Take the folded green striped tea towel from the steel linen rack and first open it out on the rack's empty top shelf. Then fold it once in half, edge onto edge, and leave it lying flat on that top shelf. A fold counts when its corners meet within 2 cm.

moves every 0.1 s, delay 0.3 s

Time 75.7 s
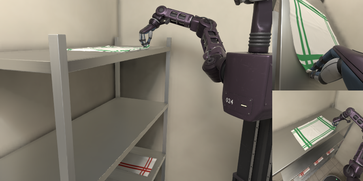C514 R516511556494600505410496457000t513531605i519541605m502541606r490538602l477539592e594491536

R491464480508497510500e498498499
R487467478506495508500
R485468475505494507500
R484470473505493506500
R485472470504491505500
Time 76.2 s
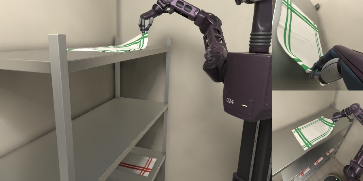C514 R513492548475595520412487454000t513531605i518541605m502541606r490538602l477539592e597487533

R484478467502490504500
R482484464501490503500e480496497
R482489463501490502500
R482492463501489501500
R483495461500489501500
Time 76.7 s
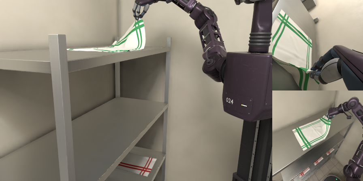C514 R505477533463590522422483440000t513531605i518541605m502541606r490538602l477539592e590481529

R484498459499489500500
R487504460499489499500e481503499
R489510461498489498500
R490513462497489497500
R491514462497490497500
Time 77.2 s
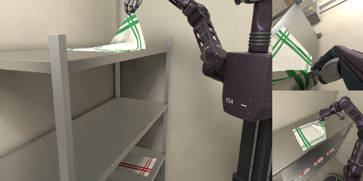C514 R495474512459590515435483426000t513531605i518541605m502541606r490538602l477539592e580478526

R493512468498491498500
R495508476499493498500
R498504486
R500501495
hold
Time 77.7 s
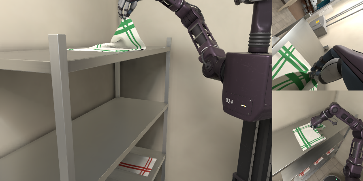C514 R491481494462592504449483416000t513531604i518541605m502541606r490538602l477539592e572479525

hold
hold
hold
R498506490499497498500
R496513481498494496500
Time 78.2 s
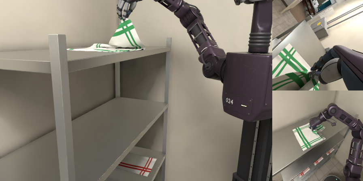C514 R490482492462593503450483415000t513531604i518541605m502541606r490538602l477539592e571479524

R494519475498491493500
R493522471498490492500
R493524470498490492500
R494525471497489493500e475512500
R494527474497489495500e476516503
